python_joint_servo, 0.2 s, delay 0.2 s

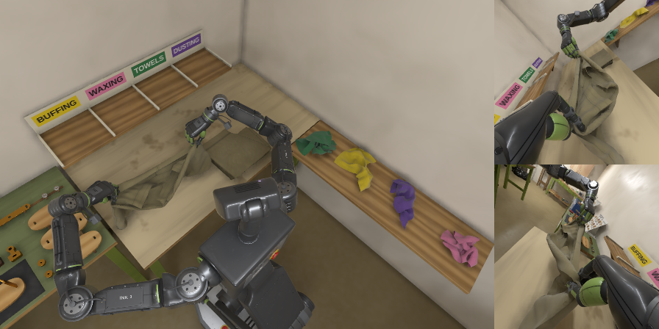R joints 76 50 -55 89 110 -77 -40, 506 -179 240, 5 18 -98, 22 96 18, 0, tips 28 48 120, 22 60 128, 5 39 121, -12 47 122, -27 49 109. L joints 92 57 -78 86 124 -71 -49, 511 218 242, 5 -17 -98, -23 96 -17, 0, tips 0 -57 116, 20 -38 120, 2 -66 131, -13 -47 122, -28 -49 109. Torso joints 381. Base. Camera -154 280 1318, 33 -43 -84, -72 -69 7
right.servo_j([1.326, 0.875, -0.954, 1.561, 1.928, -1.345, -0.695])
right.gripper.move(0.000)
right.move_thumb(0.028, 0.048, 0.120)
right.move_index(0.022, 0.060, 0.128)
right.move_middle(0.005, 0.039, 0.121)
right.move_ring(-0.012, 0.047, 0.122)
right.move_little(-0.027, 0.049, 0.109)
left.servo_j([1.601, 0.990, -1.359, 1.493, 2.168, -1.238, -0.860])
left.gripper.move(0.000)
left.move_thumb(0.000, -0.057, 0.116)
left.move_index(0.020, -0.038, 0.120)
left.move_middle(0.002, -0.066, 0.131)
left.move_ring(-0.013, -0.047, 0.122)
left.move_little(-0.028, -0.049, 0.109)
torso.move(0.381)
base.move(0.000, 0.000, 0.000)

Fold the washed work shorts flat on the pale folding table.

right.servo_j([1.184, 1.020, -0.955, 1.820, 1.893, -1.230, -0.638])
right.move_thumb(0.021, 0.073, 0.106)
right.move_index(0.018, 0.026, 0.113)
right.move_middle(0.005, 0.036, 0.120)
right.move_ring(-0.013, 0.047, 0.122)
right.move_little(-0.028, 0.049, 0.109)
left.servo_j([1.523, 1.150, -1.403, 1.755, 2.122, -1.104, -0.821])
left.move_thumb(0.019, -0.076, 0.105)
left.move_index(0.018, -0.027, 0.114)
left.move_middle(0.005, -0.039, 0.118)
left.move_ring(-0.012, -0.046, 0.121)
torso.move(0.383)
